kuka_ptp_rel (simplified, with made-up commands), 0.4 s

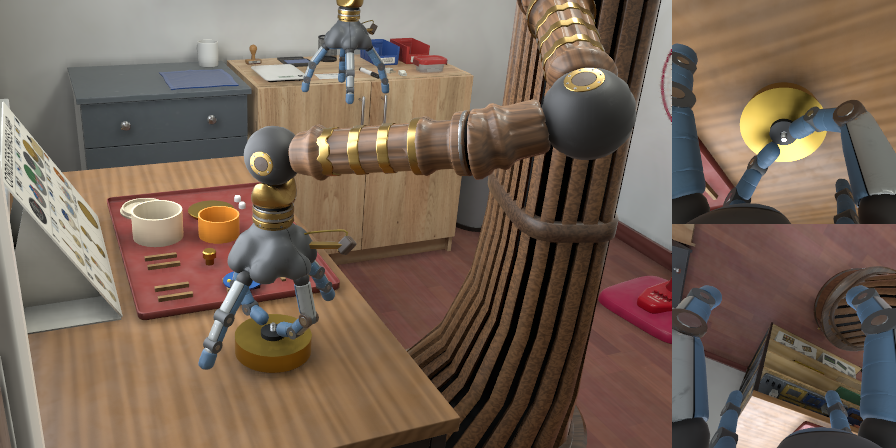R joints 105 105 -123 142 72 -58 -53, 297 -499 160, 0 0 -100, 0 100 0, 195, tips 0 -110 179, 109 0 179, 0 109 179, -109 0 179. L joints 88 73 -111 109 66 -77 -19, 507 521 44, 0 0 -100, -70 71 0, 25, tips 0 23 162, 132 0 168, 0 -22 161, -131 0 168. Torso joints 423. Base. Camera 520 1507 681, -10 -90 -42, -100 9 4

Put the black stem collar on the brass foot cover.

L: GRIP(20.7)
L: SET_thumb({thumb_x 0.0, thumb_y -1.0, thumb_z 0.0})
L: SET_index({index_x -4.1, index_y 0.0, index_z 4.2})
L: SET_middle({middle_x 0.0, middle_y 1.4, middle_z 0.3})
L: SET_ring({ring_x 1.6, ring_y 0.0, ring_z 2.3})
